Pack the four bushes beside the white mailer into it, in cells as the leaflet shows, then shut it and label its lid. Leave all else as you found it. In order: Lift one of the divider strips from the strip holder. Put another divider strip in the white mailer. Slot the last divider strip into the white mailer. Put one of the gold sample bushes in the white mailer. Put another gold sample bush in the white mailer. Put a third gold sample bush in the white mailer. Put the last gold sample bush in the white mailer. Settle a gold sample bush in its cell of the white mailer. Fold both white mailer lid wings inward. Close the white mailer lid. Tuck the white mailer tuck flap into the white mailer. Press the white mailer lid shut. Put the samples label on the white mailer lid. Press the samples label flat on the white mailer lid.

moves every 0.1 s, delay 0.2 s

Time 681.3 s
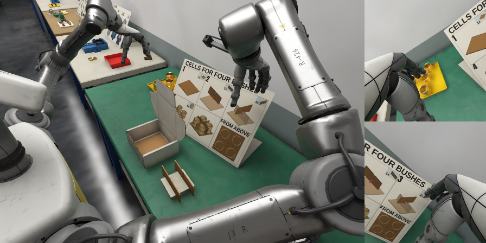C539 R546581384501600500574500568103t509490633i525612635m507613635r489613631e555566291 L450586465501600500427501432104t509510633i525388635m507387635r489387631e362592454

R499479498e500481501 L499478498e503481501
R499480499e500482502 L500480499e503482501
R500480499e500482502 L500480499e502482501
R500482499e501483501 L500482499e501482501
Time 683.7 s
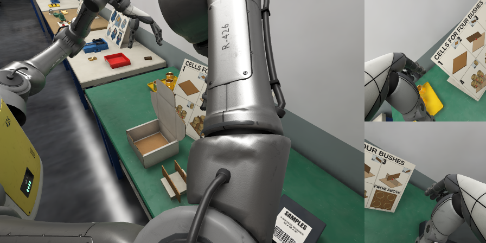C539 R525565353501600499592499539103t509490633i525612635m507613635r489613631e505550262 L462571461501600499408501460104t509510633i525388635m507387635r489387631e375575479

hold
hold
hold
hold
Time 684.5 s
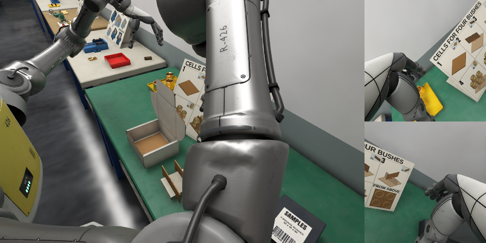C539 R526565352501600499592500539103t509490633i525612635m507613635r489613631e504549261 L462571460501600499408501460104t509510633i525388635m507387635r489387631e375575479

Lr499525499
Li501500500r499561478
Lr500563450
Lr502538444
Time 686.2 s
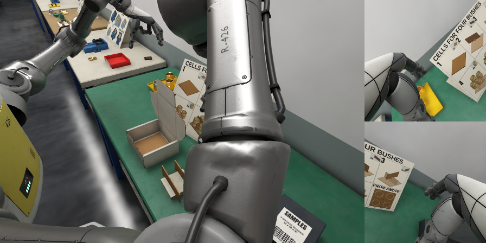C539 R526565352501600499592500539103t509490633i526612635m507613635r489543574e504549261 L462571460501600499408501460104t509510633i526388635m507387635r489457571e375575479

R497500500501500501500
R495501503504500503500
R491503507508500506500e501504498
R486504511511501510500e501504497
R482504515514502514500e501506496
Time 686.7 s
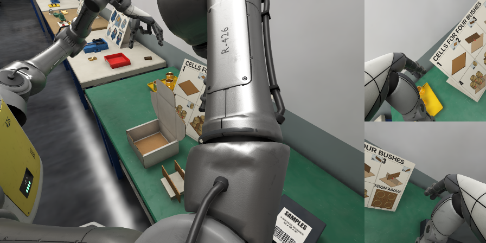C539 R525566353499600502592500539103t509490633i526612635m507613635r489543572e504550261 L462571460501600499408501460104t509510633i526388635m507387635r489457571e375575479

R477503519518503519500e502510495
R474500521521505524500e502512493
R471495522523507529500e502513492
R469488522525510534500e501515490
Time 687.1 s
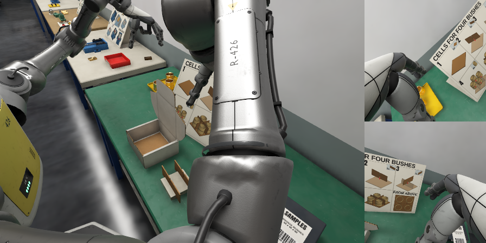C539 R517567360480596521592511537103t509490633i526612635m506613635r489543572e504552259 L462571460501600499408501460104t509510633i526388635m507387635r489457571e375575479

R470480521526513541500e501516489
R475470518527515548500e501518487
R484461515526517554500e501519487
R497455511525520560500e500520486
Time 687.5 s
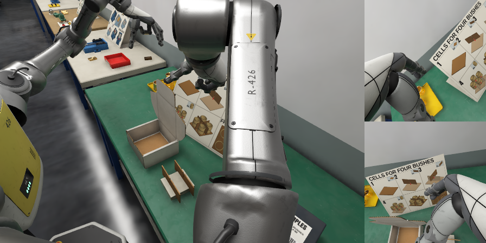C539 R503561372447565555585541533103t509490633i526612635m506613635r489543572e504557255 L462571460501600499408501460104t509510633i526388635m507387635r489457571e375575479

R513451505523522566500e499520485
R532452498522523572500e499521485
R553459491520523578500e498522484
R567470484519522580500e498522485
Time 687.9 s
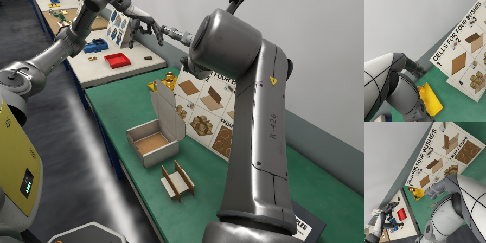C539 R502541378444490582540584537103t509490633i526612635m506613635r489543572e504563249 L462571460501600499408501460104t509510633i526388635m507387635r489457571e375575479

R567477477520520578500e497522484
R553477471522516572500e495517482
R543481468522514568500e494513484
R542491468520513568500
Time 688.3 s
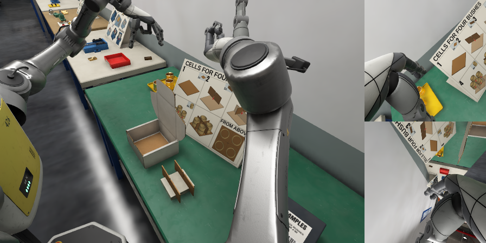C539 R529525373516441579460569560103t509490633i526612635m506613635r489543572e503569242 L463570460501600500408501460104t509510633i526388635m507387635r489457571e375575479

R541508470517511569500
R535524473515511568500e497508491
R526538477512511567500e498509493 L499499499
R518545480510510566500e498507495
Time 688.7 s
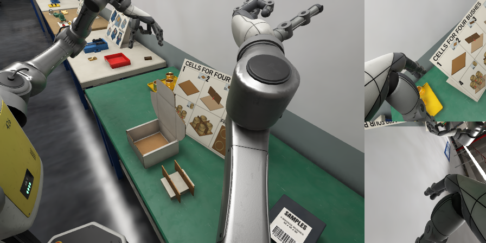C539 R550523359577472557439494579103t509490633i526612635m506613635r489543572e500572235 L462570460501600499408501460104t509510633i526388635m507387635r489457571e375576479

R514544481511511566500e499502498
R510537483512512564500e501498502
R503532485512512561500e502496504
R494531487510512557500e502497505
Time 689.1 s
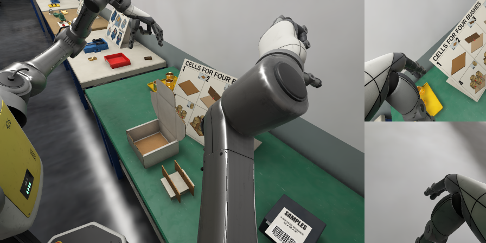C539 R559543351578543546485441579103t509490633i526612635m506613635r489543572e499574232 L462571460501600499408501460104t509510633i526388635m507387635r489457571e375576479

R487526490507511551500e502496505
R482521492504510546500e502496505
R480517493503509540500e502497504
R480513493501508534500
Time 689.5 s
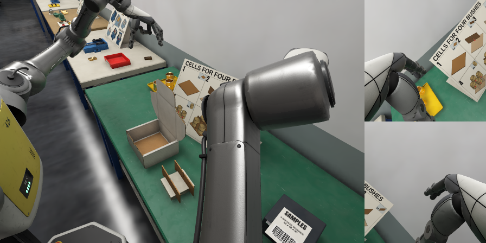C539 R556557346531583547549444567103t509490633i526612635m506613635r489543572e499573233 L462571460501600500408501460104t509510633i526388635m507387635r489457571e375575479

R483509493500506528500
R487507493500505523500
R491505494501505518500
R495503495500504512500
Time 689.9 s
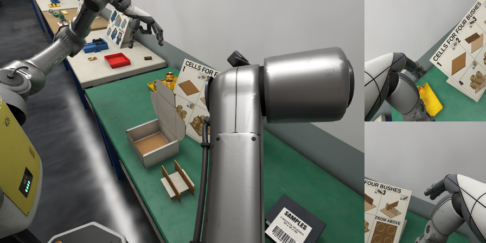C539 R547564343491587548578476558103t509490633i526612635m506613635r489543572e499571233 L462570460501600500408501460104t509510633i526388635m507387635r489457571e374575479

R498501496500502506500
hold
hold
hold
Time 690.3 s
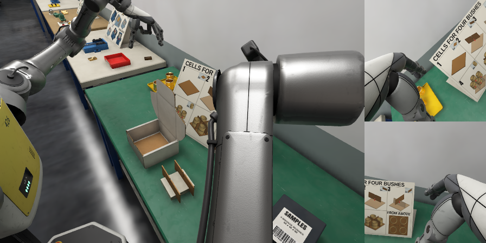C539 R544565342478584550584491553103t509490633i526612635m506613635r489543572e498571232 L462570460501600500408501460104t509510633i526388635m507387635r489457571e374575479

hold
hold
R498498499
R497498498
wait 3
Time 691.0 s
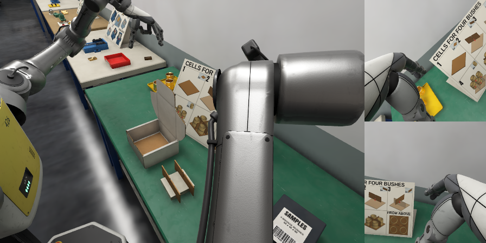C539 R544565342478584550584491553103t509490633i526612635m506613635r489543572e498571232 L462570460501600500408501460104t509510633i526388635m507387635r489457571e374575479

R497503501501495498500t501505501i500497501m500497500
R494508502502490495500t501508501i500493501m500494500
R492512501503486494500t502510500i500490500m500491500
R492513500504484493500t502510500i500490499m500490500
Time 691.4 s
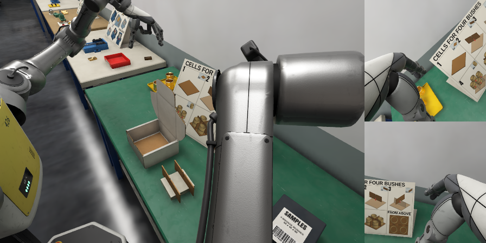C539 R543566342477584550583490555103t509491633i526612635m506612635r489543572e498571232 L462570460501600500408501460104t509510633i526388635m507387635r489457571e374575479

R492514501504483492500t502510500i500491499m500489500
R491514502504482492500t502510500i500491500m500489500
R491514502504482493500t502510500i500490500m500489500
R491514502504482493500t502511500i500490500m500489500
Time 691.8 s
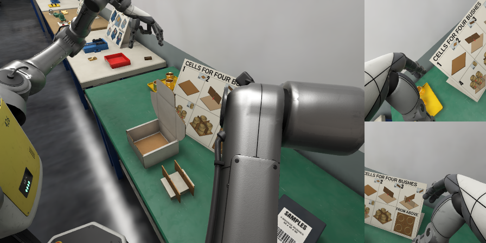C539 R540571342475584548567479571079t511504634i526598635m506600635r489543572e498578231 L462570460501600500408501460104t509510633i526388635m507387635r489457571e374575479

R491514501504482493500t502510500i500489500m500489500
R490514501504482492500t502510500i500489500m500489500
R490514501504483492500t501509500i500489500m500489500
R490514502504483493500t501509500i500489500m500489500
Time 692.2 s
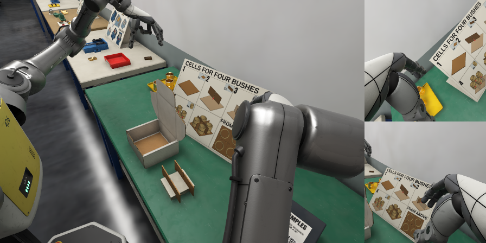C539 R536577343472584546543468584052t513517634i526586635m506586635r489543572e499585233 L462570460501600500408501460104t509510633i526388635m507387635r489457571e374575479

R490514502504482493500t501509500i500495500m500495500
R490514502504482492500t500502500i500495500m500495500
R491514501504482492500t500502500i500497500m500497500
R491514501503483493500t500501500i500498500
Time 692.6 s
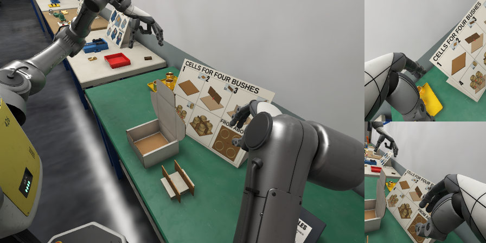C539 R532584344471585544517459590028t515528634i526573635m506573635r489543572e500593237 L462570460501600500408501460104t509510633i526388635m507387635r489457571e374575479

R491513502503483493500t501513497i499494499m500494498r500501498
R491514502504482492500t500501500i500499500m500499500r501500500
R490514502504482492500t500504499i500497499m500497499r500500499
R490514502503482492500t499495502i500502501m500502501r500500501
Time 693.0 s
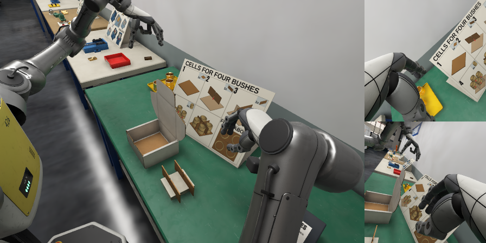C539 R529590344470586541489454588021t516532634i526569635m506569635r489543571e501599243 L462570460501600500408501460104t509510633i526388635m507387635r489457571e374575479

R491513502503483492500
R490513502503483493500
R490513502504482493500i500501500
R491513502504482492500
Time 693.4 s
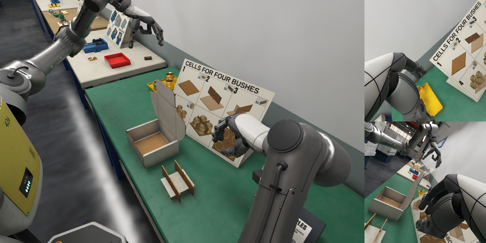C539 R525596345470587538462452579020t515532634i525569636m506569635r489544571e503603250 L462570460501600500408501460104t509510633i526388635m507387635r489457571e374575479

R491514502503482492500
R490514502503483492500
R490514501504483492500
R490514501504482492500
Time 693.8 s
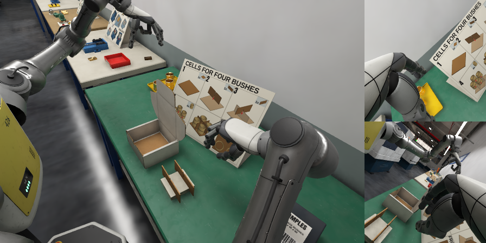C539 R521603346470589535438454563022t515531635i525570636m506569635r489544571e504606257 L462570460501600500408501460104t509510633i526388635m507387635r489457571e374575479

R491513501503482492500e504497515
R491513502503482492500e505489509
R490513501503483492500e505484505
R490513501503483492500e504487506
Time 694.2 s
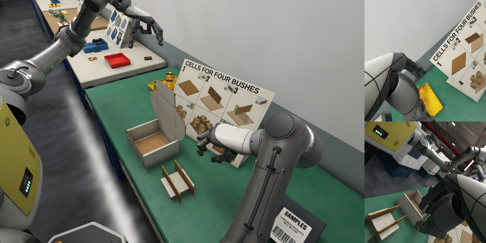C539 R518609347471590533419459542022t515531635i525570636m506569635r489544571e504607263 L462570460501600500408501460104t509510633i526388635m507387635r489457571e375575479

R490513501504483492500e504487507
R490514502504482492500e504485507
R491513501504482492500e504485508
R491514501503483492500e503488508
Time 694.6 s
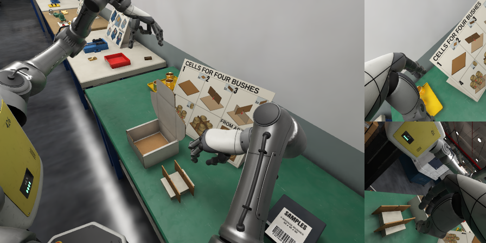C539 R514615347474591531407467518022t515531635i525570636m506569635r489544571e506602264 L462571460501600500408501460104t509510633i526388635m507387635r489457571e375575479

R491514501504483492500e503486507
R491514501504483492500e504482507
R490514501504483492500e503482506
R490513501504483492500e503487509
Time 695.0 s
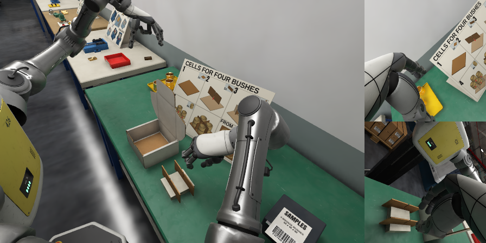C539 R511622348477593530403478492022t515531635i525570636m506569635r489544571e508596266 L462570460501600500408501460104t509510633i526388635m507387635r489457571e375575479

R491513501504482492500e502487509
R491514500503483493500e502491509
R492510500503485493500e501490506
R492509500503488494500e501491505
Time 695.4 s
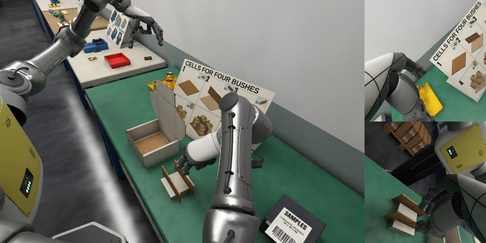C539 R507628349480593530406490466022t515531635i525570636m506569635r489544571e509589268 L462571460501600499408501460104t509510633i526388635m507387635r489457571e375575479

R495504500502493497500e501492505
hold
R500499498
hold
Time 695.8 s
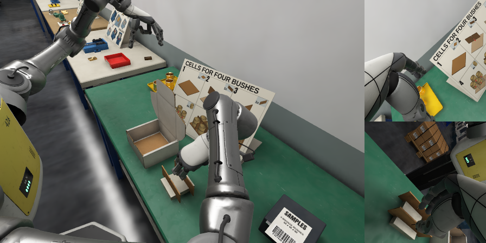C539 R505632350482594530413499450022t515531635i525570636m506569635r489544571e509585270 L462570460501600500408501460104t509510633i526388635m507387635r489457571e375575479

hold
hold
R499508498500500499500
R500518498
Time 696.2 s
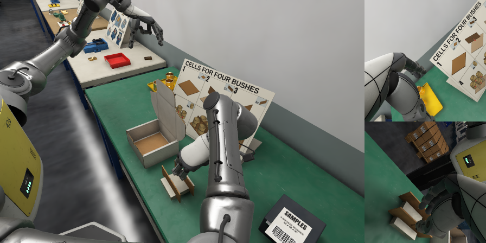C539 R505632349481594530413499450022t515531635i525570636m506569635r489544571e509585270 L462570460501600499408501460104t509510633i526388635m507387635r489457571e375575479

R500521498
R500519498
R499516498
R498514498
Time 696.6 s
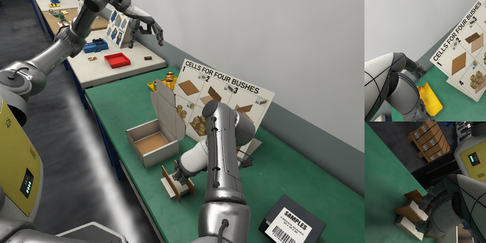C539 R505639349482594530413499450022t515531635i525570636m506569635r489544571e509589269 L462571460501600499408501460104t509510633i526388635m507387635r489457571e375575479

R498508499
R499503499
hold
hold
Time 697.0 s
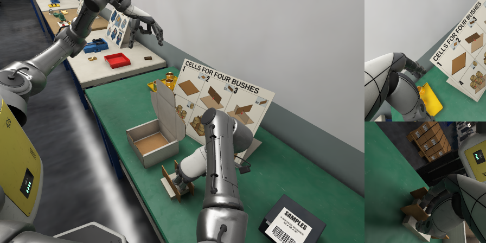C539 R505644349482594530413499450022t515531635i525570636m506569635r489544571e508592269 L462570460501600500408501460104t509510633i526388635m507387635r489457571e375575479

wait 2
Rt501505500i500496500m500497500
Rt501507500i500494500m500495500
Rt501507500i500494500
Rt501506500i500494500m500495500
Rt501506500i500494500m500495500
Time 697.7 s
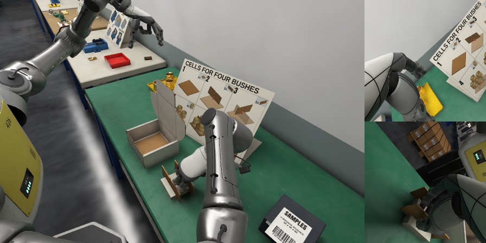C539 R505644349482594530413499450013t516536635i525565636m506566635r489544571e508592269 L462570460501600499408501460104t509510633i526388635m507387635r489457571e375575479

Rt501506500i500494500m500495500
Rt501506500i500493500m500495500
Rt500501500i500498500m500495500
Rt501505498i499497498m500499499
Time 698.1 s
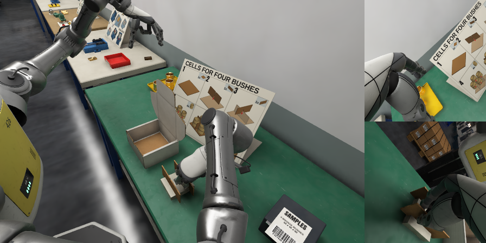C539 R505644349482594530413499450001t517542635i526559636m506560636r489544571e508592269 L462570460501600499408501460104t509510633i526388635m507387635r489457571e375575479

Rt501510496i498495497m500498498r500500498
Rt502517494i499495497m500497497r500500497
Rt502517494i499496497m500496497r500500497
Rt502517494m500496498r500500497
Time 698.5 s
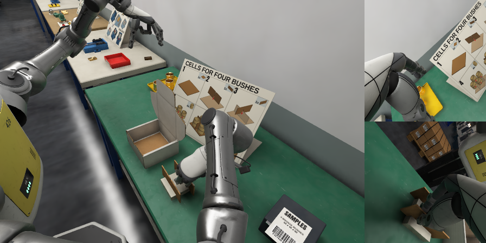C539 R505644349482594530413499450000t517542635i525556636m506558635r489544570e508592269 L462570460501600499408501460104t509510633i526388635m507387635r489457571e375575479

R500494499t502515495i499494497r500500497 L502499496498501499500t501495501i500504501m500503500e501499500
R500486500t501513495r500500497 L506498492493502498500t501491501i500508501m500507500e498495500
R500475500t501513496i498492497m499494498r500500497 L510498489489503497500t502489500i500510500m500510500e499497500
R499466500500499499500t501513496r500501497 L513498486485504496500t502490500i500510500m500511500
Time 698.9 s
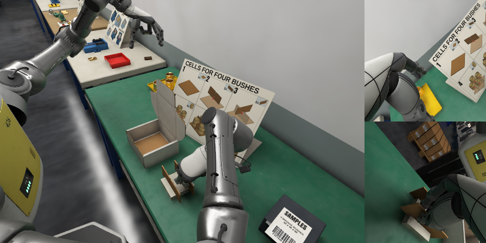C539 R505643349482594530413499450000t517544634i526559636m507559635r489544566e508592269 L463570460502600497408501461101t509507634i526390636m507389635r489457571e375575479

R499464501501496496500t501513496r500501497e502473504 L515498485483504496500t502491500i500509500m500511500
R499470503502491491500t501514495r500501497e502464507 L516498485482504496500t502490500i500510500m500511500
R499475504502488488500t501513495m500495497e501468509 L515499485483504495500t502490500i500510500m500511500
R499476504502486487500t501513495r500501498e499469508 L515499484483505495500t502489500i500510500m500511500
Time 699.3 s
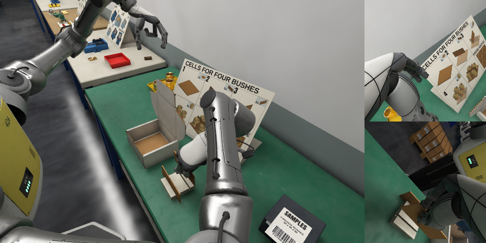C539 R505630350485594530415503447000t517544635i526558636m506558635r489545563e509584270 L469569454506597475406497466075t511494634i526403636m506403635r489457571e376576479

R499475505503486486500t501513495e498467508 L516498484483505495500t502490500i500510500m500511500
R499477505503487486500t501513495r500501499e497470507 L517500484482504496500t502491500i500510500m500511500
R499477505503487487500t501513495e496469506 L517500483482504496500t501491500i500511499m500511500
R499477504503486487500t501513495e496471505 L517499483483504496500t501491500m500510500
